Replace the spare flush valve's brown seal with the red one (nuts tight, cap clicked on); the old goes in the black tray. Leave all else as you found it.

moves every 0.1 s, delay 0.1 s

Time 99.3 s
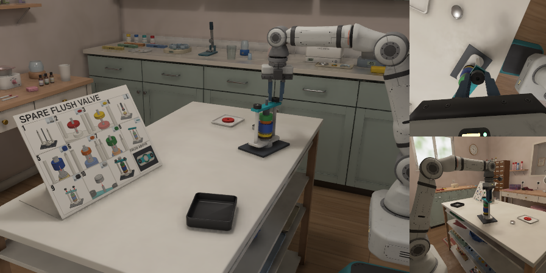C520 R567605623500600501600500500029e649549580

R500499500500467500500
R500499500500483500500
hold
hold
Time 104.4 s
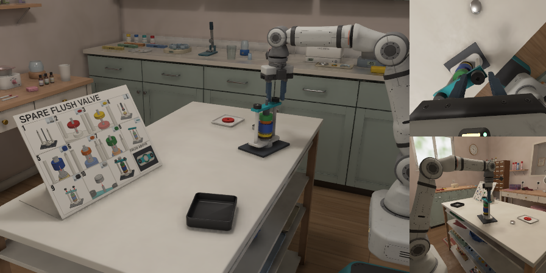C520 R567605623500600501597500524045e649549580

R501500500500532500500
R500500500500532500500
R500500500500532500500
R500500500500532500500
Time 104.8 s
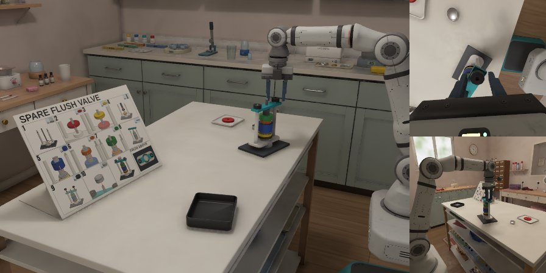C520 R567604623500600501598500478045e649549580

R500500500500532500500
R499500500500532500500
R500500500500532500500
R500499499500532500500
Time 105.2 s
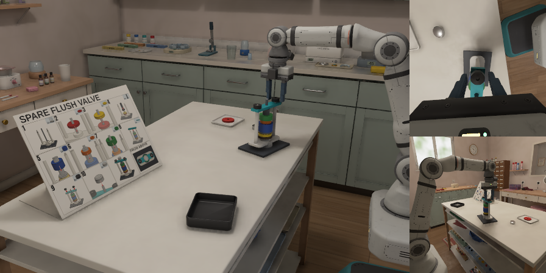C520 R567605623500600501577500436045e649549580

R500499499500532500500
R500500500500532500500
R500500500500532500500
R500500500499532500500
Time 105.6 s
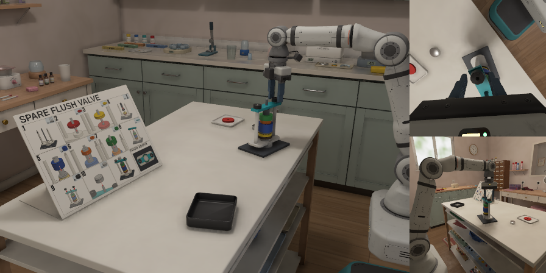C520 R567604623501600501540500408045e649549580

R500500500499531500500
R500500500500531500500
R500500500500532500500
R500499499500532500500
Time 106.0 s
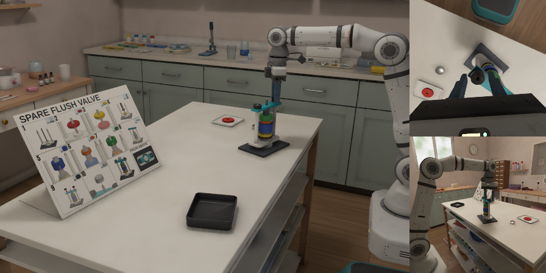C520 R567605624501600500495500400045e649549580

R500500500500532500500
R500500500500532500500
R500500500500532500500
R501499500500532500500
